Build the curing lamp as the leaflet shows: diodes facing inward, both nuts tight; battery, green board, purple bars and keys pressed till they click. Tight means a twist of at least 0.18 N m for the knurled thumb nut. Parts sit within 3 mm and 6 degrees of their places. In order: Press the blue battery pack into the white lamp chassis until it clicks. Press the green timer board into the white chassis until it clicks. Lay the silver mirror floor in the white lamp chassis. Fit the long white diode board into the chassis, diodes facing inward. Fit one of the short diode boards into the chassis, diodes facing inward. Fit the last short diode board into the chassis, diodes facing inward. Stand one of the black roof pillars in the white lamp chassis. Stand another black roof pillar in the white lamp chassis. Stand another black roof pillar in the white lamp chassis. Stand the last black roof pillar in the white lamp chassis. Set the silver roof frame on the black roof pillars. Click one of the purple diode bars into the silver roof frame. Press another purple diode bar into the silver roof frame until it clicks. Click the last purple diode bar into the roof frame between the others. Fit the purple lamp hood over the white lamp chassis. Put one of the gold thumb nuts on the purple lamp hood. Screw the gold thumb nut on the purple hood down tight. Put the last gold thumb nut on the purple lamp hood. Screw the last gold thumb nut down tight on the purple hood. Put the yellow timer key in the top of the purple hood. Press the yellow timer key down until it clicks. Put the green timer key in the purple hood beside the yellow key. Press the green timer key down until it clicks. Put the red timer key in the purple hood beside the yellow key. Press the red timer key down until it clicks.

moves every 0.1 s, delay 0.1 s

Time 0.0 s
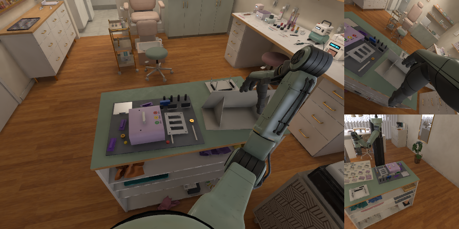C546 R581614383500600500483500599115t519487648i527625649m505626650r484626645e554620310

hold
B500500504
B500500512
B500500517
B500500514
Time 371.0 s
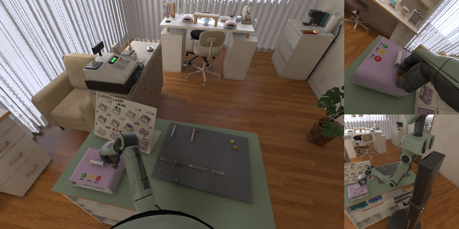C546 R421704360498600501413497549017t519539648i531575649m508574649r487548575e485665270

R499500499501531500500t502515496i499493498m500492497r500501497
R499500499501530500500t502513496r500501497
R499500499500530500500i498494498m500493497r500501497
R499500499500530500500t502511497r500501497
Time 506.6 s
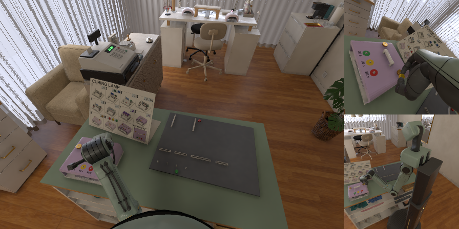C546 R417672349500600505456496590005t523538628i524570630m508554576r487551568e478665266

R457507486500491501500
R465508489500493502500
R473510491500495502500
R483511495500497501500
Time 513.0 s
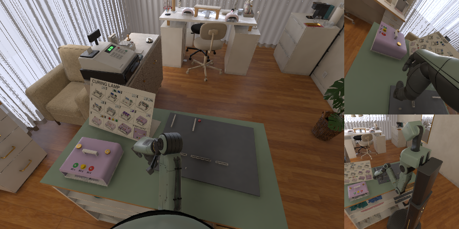C546 R476677346498600502417498556023t522527628i522586630m508552590r487548580e500668261

R556523499499493499500
R549526499499494499500
R539528500499495498500
R527528500499496498500
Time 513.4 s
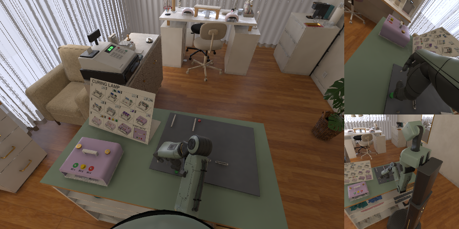C546 R498688346498600501412498547023t522527628i522586630m508552590r487548580e505668262

R516526500
R508521500500499499500
R503515499
R500508499
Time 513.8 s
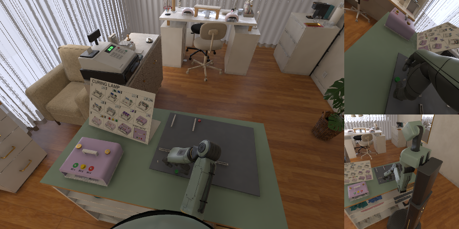C546 R505698346499600500410499544023t522527628i522586630m508552590r487548580e505668261

R500503500500500499500
hold
hold
R500505500t500501500i500499500
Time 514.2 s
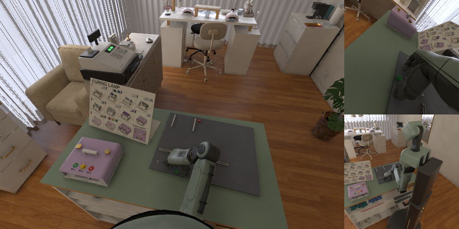C546 R505699346500600500410500544023t522527628i522586630m508552590r487548580e505668261

R500510500t500504500i500495500
R500511500t500505500i501495500
R500508500i501495500
R500504500t500503500i501495500
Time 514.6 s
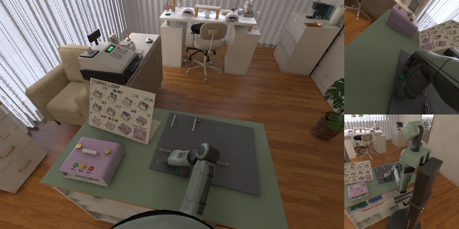C546 R505703346500600500410500544017t522531628i523581630m508552590r487548580e505668260

Ri500495500
Rt500502500i500495500
R500501500t500503500i500496500
Rt500503500i500496500
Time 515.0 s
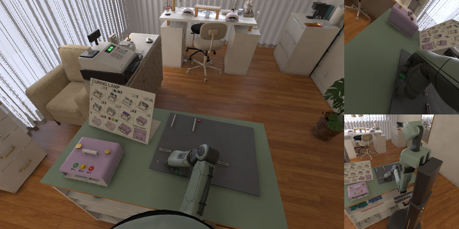C546 R505704346500600500410500544012t522533629i524576630m508552590r487548580e504668260

Rt500504500i500496501
Rt500504500i500496501
Rt500504500i500496501
R500499500t500499500i500500501
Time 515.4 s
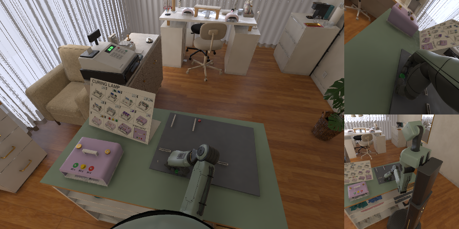C546 R505704346500600500410500544006t522537629i524571630m508552590r487548580e504668260

R500497500t500501499i500498499m500500499r500500499
R500494500t501504497i501496497m500499496r500500496
R500491500t501506497i501495496
R500494500i501496498m500500496r500500496
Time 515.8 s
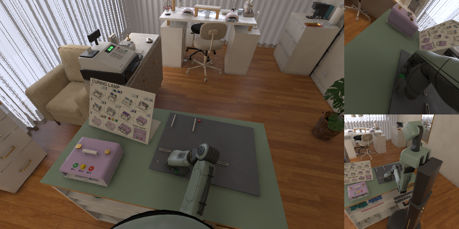C546 R505702346500600500410500544005t522538628i524570630m508552587r487549577e505668260

Rt500506498i501494498m500500496r500500497
Rm500500496r500500497
Rt500505499m500500496r500500497
Rm500500496r500501497
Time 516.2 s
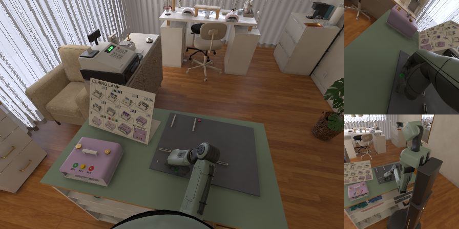C546 R505701346500600500410500544004t522538628i524570630m508552582r487549573e505668260

hold
R500499500t501506498m500500496r500501497
R500494500
R499488500m500501498r500501497
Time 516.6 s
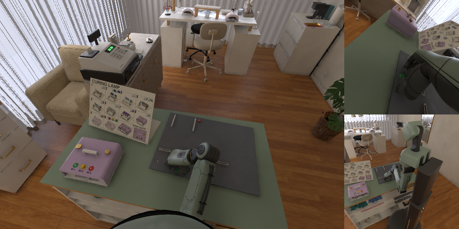C546 R505700346500600500410500544004t522538628i524570630m508552578r487550570e505668261

R494481500500502500500
R486476500500504500500m500502499r500502499
R476474499500506500500
R466474499500508501500
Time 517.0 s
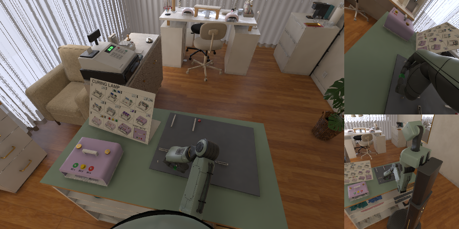C546 R501691346500600500412500548005t522538628i524570630m508553576r487551568e504668261

R457475499500511501500
R452477500500512501500
R449481500501513501500
R447485499501513501500
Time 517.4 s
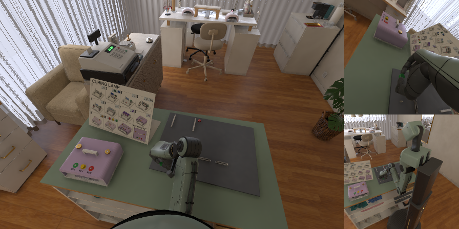C546 R481680346500600500422500562005t522538628i524570630m508554576r487552568e499669258

R449487499501513502500
R450489499501513502500
R451491499501512501500
R451492499501512501500
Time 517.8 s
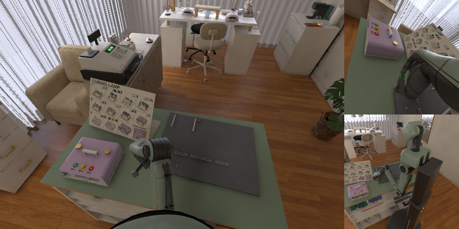C546 R459675345500600501436499577005t522538628i524570630m508554576r487552568e495669257

R451494500501513501500
R451495500501512501500
R449495499501512501500
R447495499501513501500
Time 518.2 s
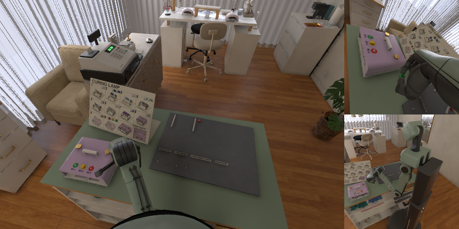C546 R434672345500600502454498589005t522538628i524570630m508554576r487552568e487668260

R446497499501514501500
R445499499501514501500
R446500499501513501500
R449501499501513501500
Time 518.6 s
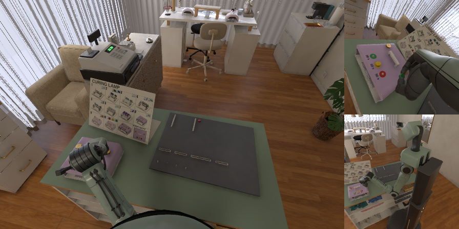C546 R413671344500600503472497596005t522538628i524570630m508554576r487552568e474664266

R454504499501512501500
R459506499501510500500
R467509499501508500500
R476512500501506501500
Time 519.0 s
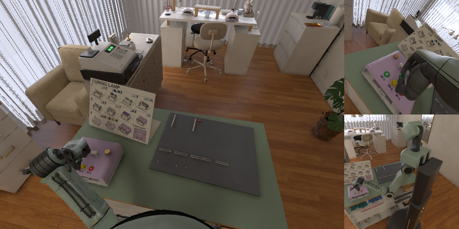C546 R393673344500600504489496599005t522538628i524570630m508554576r487552568e461659269

R485513500501503501500
R493511499
R499508499
R501505500
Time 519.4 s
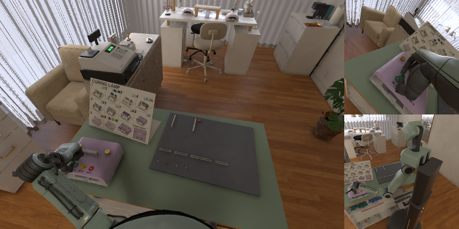C546 R387679344500600505493495600005t522538628i524570630m508554576r487552568e460659268

hold
hold
hold
R500501500500501500500
R500503501501501499500
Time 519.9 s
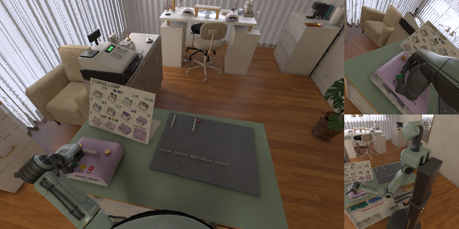C546 R387680344500600505493495600005t522538628i524570630m508554576r487552568e460659268

R500504501
R500504500
R500504500
R500504500
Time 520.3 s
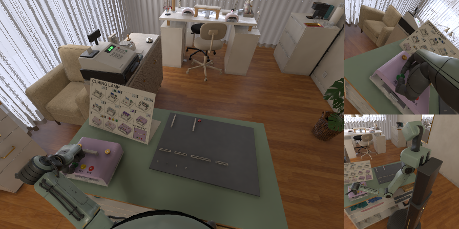C546 R387681344501600506494494600005t522538628i524570630m508554576r487552568e460659267

R500503500t502505499i501494497r500500499
R500503500
R500503500
hold
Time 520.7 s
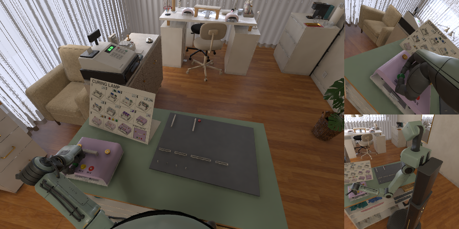C546 R387682344501600506494494600005t523538628i524570630m508554576r487552567e460659267

hold
Rt500503499i500497499
R500501500t499500500i500499500
Rt500499500i500501500
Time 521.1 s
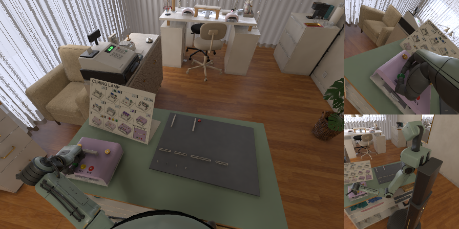C546 R387682344501600506494494600005t523538628i524570630m508554576r487552567e460659267

R500500500
R500497500t501499500i500501500
R500493500t500498500i500501500
R500491501t500494500i499505500m500500501r500500501
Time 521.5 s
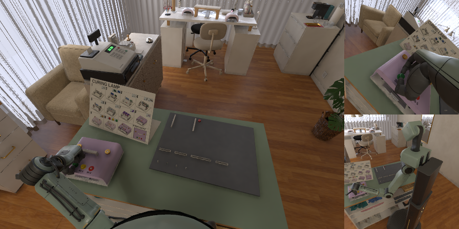C546 R387681344501600506494494600007t523536629i524571630m508554576r487552567e460659267

R500490502t500491502i499511500m500499506r500498506
R500489513t499490502i498513500m500498509
R499491522t500494500i499510500m500498509r500499506
R499498517t499498499m500500507r500499506
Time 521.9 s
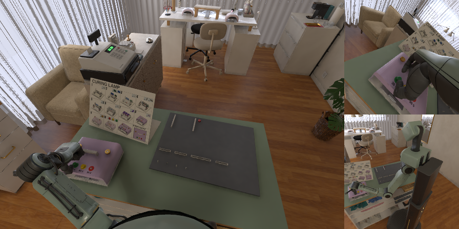C546 R387677348501600506494494600022t523526630i523583630m508552583r487550572e457657271

R500506506t500501499m500501505r500499506
R500509500500501500500
R500509499m500500502r500499503
R500508500
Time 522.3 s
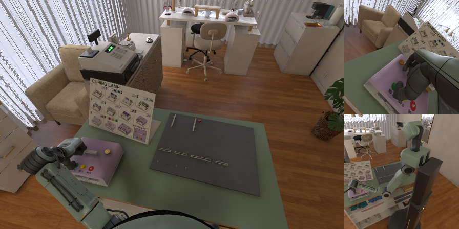C546 R387679351501600506495494600024t522527629i522586630m508553589r487549579e457657272

R500510500
R500509500
R500506500
R500501500
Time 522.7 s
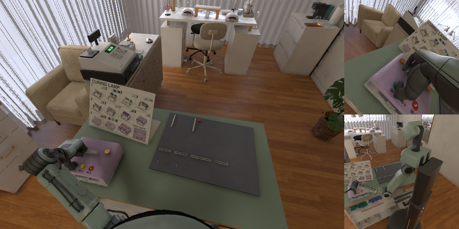C546 R387680351501600506495494600023t521527628i522586630m508552590r487548580e457657272

R500496500
R500490500
R500487500
R500491499
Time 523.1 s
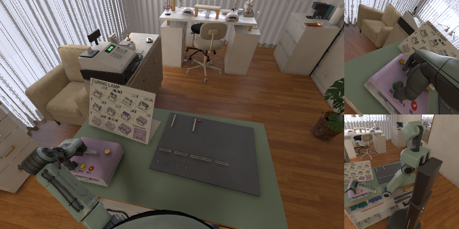C546 R387678350501600506495494600024t522527629i522586630m508552590r487548580e457656272

hold
hold
R500500501
hold
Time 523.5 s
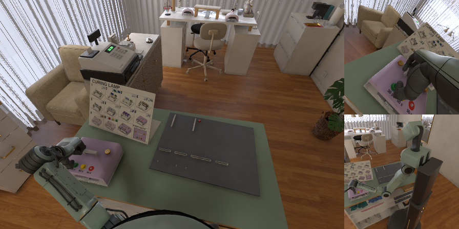C546 R387676350501600506495494600024t522526629i522586630m508552590r487548580e457656272

hold
R503495501t500502500i500498500
R508490502t500505500i500495500
R517488506t500502499i500498499m500500499r500500499
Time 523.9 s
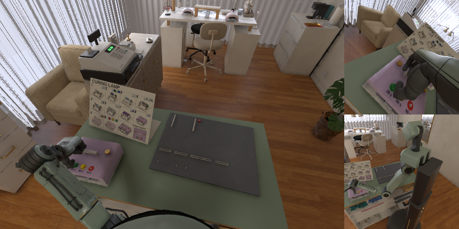C546 R389674351501600506495494600021t522528629i522584630m508552590r487548580e457656272

R526489509499501500500t500500499i500499500m499500500r500501500
R538491512499502500500t500502500i500499500m500500501
R547494516500502500500t500501500i500497500m500500499r500500499
R553498518499502500500t500500501i500499500m501500500r500499500
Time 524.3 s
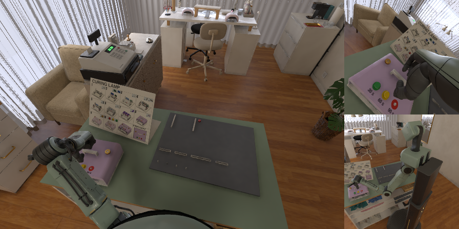C546 R404670356501600506497494600018t522530629i523582630m508552590r487549580e464659274

R557500520499503500500t500499500
R558500521500503500500t500502500i500498500
R558500521500503500500t500501500i500499500
R558500522499503499500t500501500m499500500r500501500
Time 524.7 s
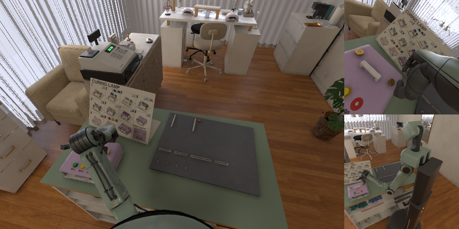C546 R430670365500600504501496600016t522531629i523580630m508552589r487548580e475662275

R557500523499503499500i500501500
R557500524
R557500525500503500500
R556500526500503500500
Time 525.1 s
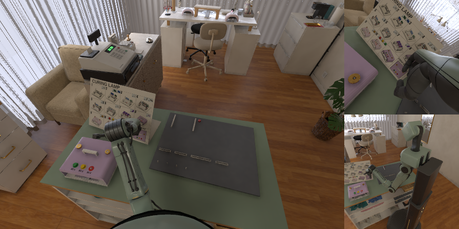C546 R458670378500600503505497600017t522531629i523581630m507552589r487549580e484662278

R555501526500503499500
R555502527500503499500
R554502529500503500500
R554504530500503500500
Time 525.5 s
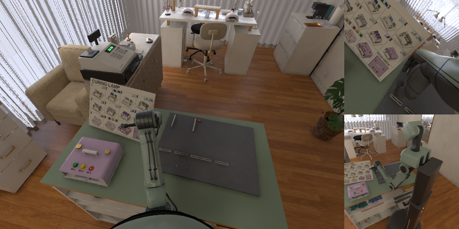C546 R479671388500600502509498600017t522531629i523581630m507552589r487549580e492660285

R554505531500503499500
R552507531500503499500
R551508532500503500500
R551509533501503500500
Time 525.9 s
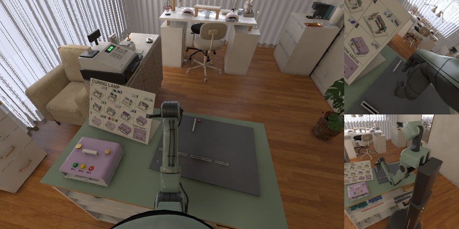C546 R503674402500600500513500599017t522531629i523581630m507552589r487549580e500656295

R550511534501503500500
R549513534
R548515534501502499500
R543518531501503499500
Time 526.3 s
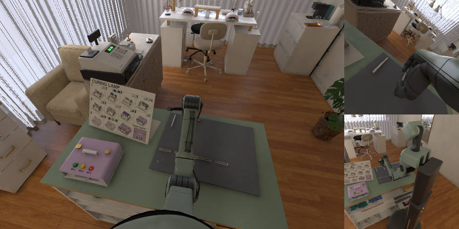C546 R525680417499600500516500599017t522531629i523581630m507552589r487549580e510647306

R538519528501503499500
R533521525501502499500
R529524522501502500500
R520525516
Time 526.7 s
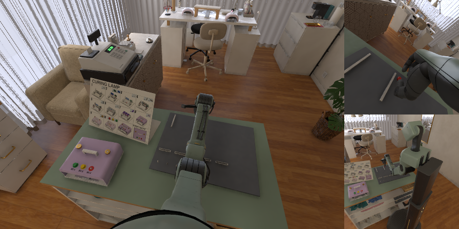C546 R540689429499600499519501598017t522531629i523581630m507552589r487549580e518637316

R512524510
R504520505
R500515502
R498509500
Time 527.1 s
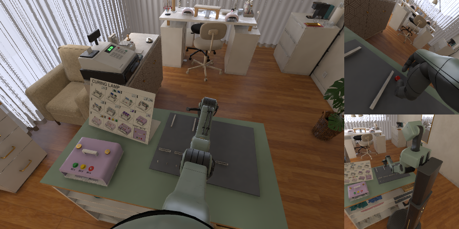C546 R544698431499600500520501598017t522531629i523581630m507552589r487549580e520633319

hold
hold
hold
hold
R499504500
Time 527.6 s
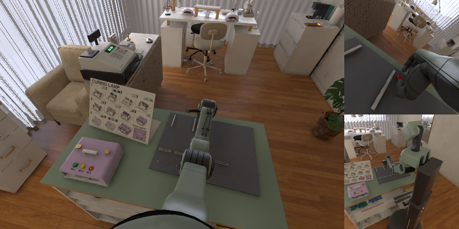C546 R544699431499600500520500598017t522531629i523581630m507552589r487549580e520633318

R499509500
R500510500
R500508501
R500506500
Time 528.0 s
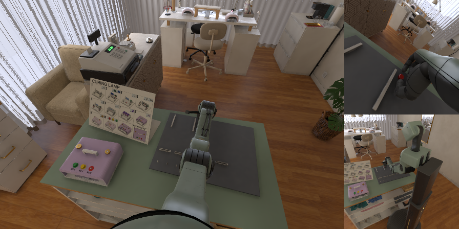C546 R544703431499600500520500598017t522531629i523581630m507552589r487549580e520632319

R500503500
R500501500
Ri500500501
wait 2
Rt500503500i500497500
Rt500505500i500495500
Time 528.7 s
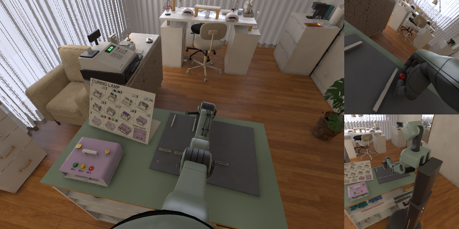C546 R544704432499600500520500598017t522531629i523581630m507552589r487549580e520632319

hold
Ri501496501
Rt500502500i501496501
Ri501496501
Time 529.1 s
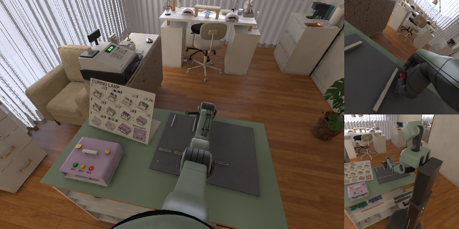C546 R544704432499600500520500598009t522536629i524576630m507552589r487549580e520632319

Rt500502500i500495500
Rt500503500i500495500
Rt500501500i499500500
Rt500501499i500499499
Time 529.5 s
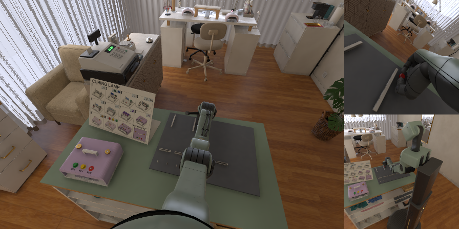C546 R544704432499600500520500598005t522538629i524571631m507552589r487549580e520632319

Rt500503498i500497498m500500497r500500497
R500501500t501505497i501495497m501500496
Ri501495498r500500496
Rt501506498i501494498m500500496r500500497
R500499500m500500496r500500497
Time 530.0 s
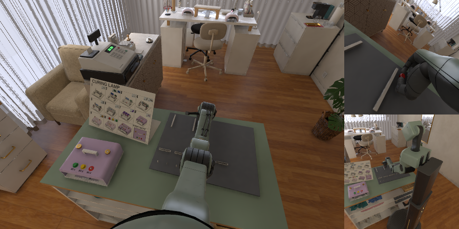C546 R544704431499600500520500598004t523539628i524571629m508552585r487549576e520632319

R500497500t500505499m500500496r500500497
R500495500m500500496r500500497
R500492500t500505498m500500496r500501497
R500492500r500501497
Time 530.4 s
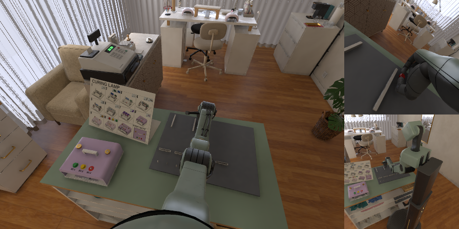C546 R544702431500600500520500598004t522538628i524570630m508552580r487549572e520633319

Rm500501497r500501497
hold
Rm500501498r500501498
hold
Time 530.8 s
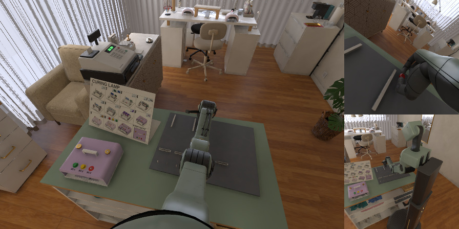C546 R544701431500600500520500598005t522538628i524570630m508553576r487551568e520633319

hold
R499493500
R498486499
R492479495500499499500
R486474490500497499500
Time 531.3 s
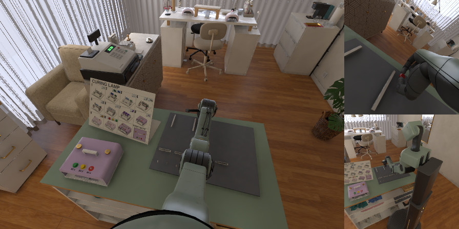C546 R543697431500600500520500598005t522538628i524570630m508554576r487551568e518635317

R477474485500496500500
R471476481499495500500
R466478477499494500500
R459479473500493500500
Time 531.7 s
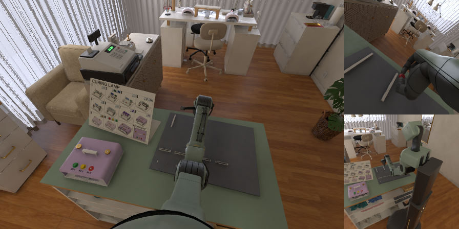C546 R533685424501600501513499599005t522538628i524570630m508554576r487551568e513644309

R453481470500493501500
R450483468499492501500
R448486466499491500500
R448489466499491500500
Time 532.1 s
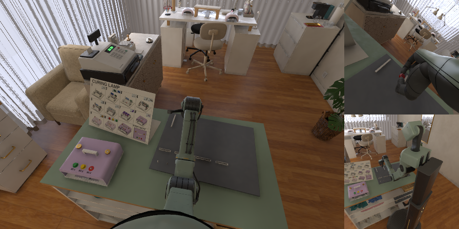C546 R512677410501600502502498600005t522538628i524570630m508554576r487551568e504653298

R448490466499491501500
R448492466499491501500
R448494466499491501500
R447495466499491501500
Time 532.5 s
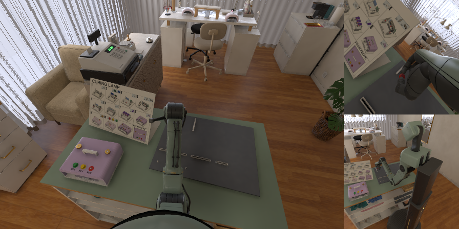C546 R489673395501600503489497599005t522538628i524570630m508554576r487551568e497659288

R447496466499491500500
R448497465499491500500
R448499465500491501500
R447500465500491501500
